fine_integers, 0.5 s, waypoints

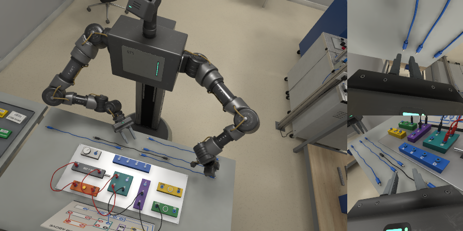R 391 26 891, 53 68 -50, 79 -62 0, 39. L 438 530 884, 0 50 -87, -100 0 0, 22. Base. Camera 885 224 1986, -56 0 -83, -24 96 16
39116,2618,89091,-21565,-10511,-12442,3858,43761,53017,88408,-19283,19269,5206,2158,0,0,0

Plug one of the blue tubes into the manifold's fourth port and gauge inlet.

39121,2618,89087,-21565,-10511,-12441,3859,44223,53195,83810,-19194,19341,5180,2158,0,-2,-1
